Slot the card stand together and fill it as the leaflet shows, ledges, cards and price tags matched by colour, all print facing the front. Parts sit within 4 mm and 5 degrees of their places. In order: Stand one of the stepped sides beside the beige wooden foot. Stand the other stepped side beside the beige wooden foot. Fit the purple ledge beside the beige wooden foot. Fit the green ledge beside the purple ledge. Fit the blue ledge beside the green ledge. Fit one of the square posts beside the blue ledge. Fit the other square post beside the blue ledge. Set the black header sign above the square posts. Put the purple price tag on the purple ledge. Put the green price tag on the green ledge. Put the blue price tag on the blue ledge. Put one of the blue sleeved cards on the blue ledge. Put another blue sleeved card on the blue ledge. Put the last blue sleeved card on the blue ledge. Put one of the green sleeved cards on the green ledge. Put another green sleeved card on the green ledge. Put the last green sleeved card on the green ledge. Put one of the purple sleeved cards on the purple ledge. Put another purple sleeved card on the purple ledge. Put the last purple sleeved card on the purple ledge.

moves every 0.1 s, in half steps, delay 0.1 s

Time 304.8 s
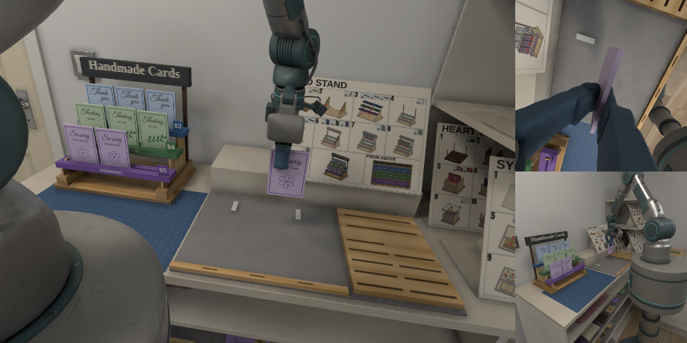C527 R519575405501600503487504401003e480442349

R394484536
R396486536498500502500
R400486533
R399486532
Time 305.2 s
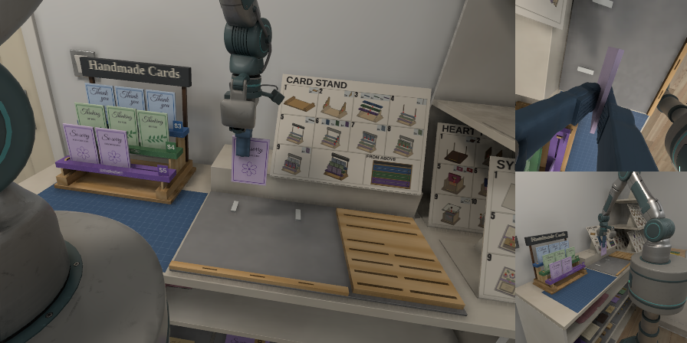C527 R499572412501600503487503401003e468439352

R397484530
R397484532498500502500
R398484534
R398486536
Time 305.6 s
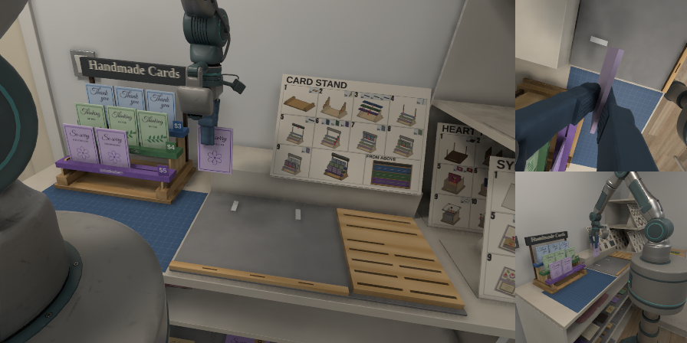C527 R474569420501600501487501401003e457437354

R396486538
R394488538
R394490536
R396496536498500500500
